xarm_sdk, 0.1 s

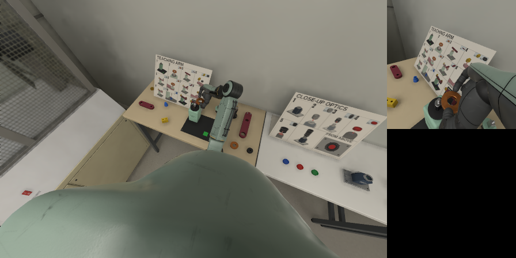R 629 127 179, -17 42 -89, 93 37 0, 28, tips 22 24 130, 22 87 131, 8 54 75, -13 52 67. Base. Head 16 60. Camera 95 18 785, 48 13 -87, 27 -96 0
arm.set_servo_cartesian([629.5, 127.3, 178.5, 179.9, -27.1, 111.6])
arm.set_gripper_position(203)
arm.move_thumb(22.2, 23.8, 129.9)
arm.move_index(22.0, 87.3, 130.7)
arm.move_middle(8.0, 53.7, 75.5)
arm.move_ring(-13.3, 51.8, 67.1)
base.move(0.0, 0.0, 0.0)
head.move(15.7, 60.1)

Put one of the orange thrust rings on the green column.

arm.set_servo_cartesian([629.0, 127.3, 179.1, 179.9, -27.1, 111.6])
arm.set_gripper_position(89)
arm.move_thumb(22.9, 38.8, 124.9)
arm.move_index(24.1, 72.4, 125.4)
arm.move_middle(8.0, 53.4, 76.2)
arm.move_ring(-13.2, 51.8, 67.0)
base.move(-0.1, 0.0, 0.0)
